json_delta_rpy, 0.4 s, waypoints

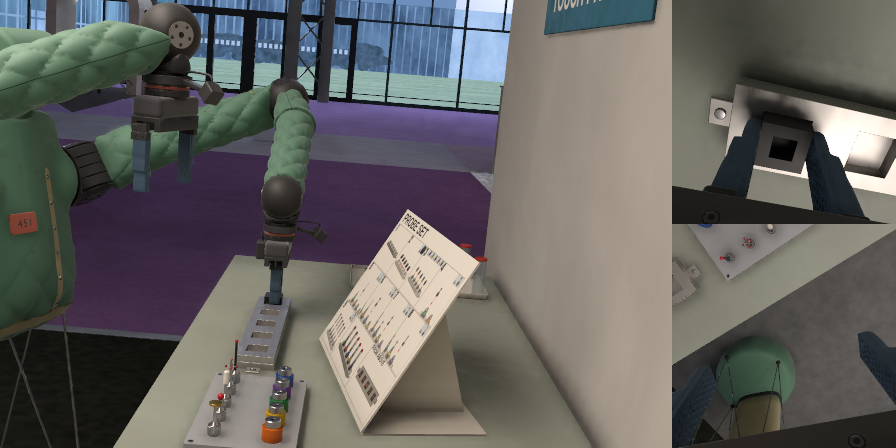R 648 -348 1181, 0 0 -100, 0 -100 0, 110. L 624 167 880, 0 0 -100, 31 -95 0, 35. Base. Camera 1300 -1466 1375, -32 93 -19, 94 34 8

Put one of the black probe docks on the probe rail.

{"right": {"position": {"x": 0.3, "y": 0.2, "z": -0.2}, "rotation": {"roll": -0.1, "pitch": 0.0, "yaw": 0.0}}, "left": {"position": {"x": 0.2, "y": 0.3, "z": -2.0}, "rotation": {"roll": 0.0, "pitch": 0.2, "yaw": 0.0}, "grip": 0.42}}
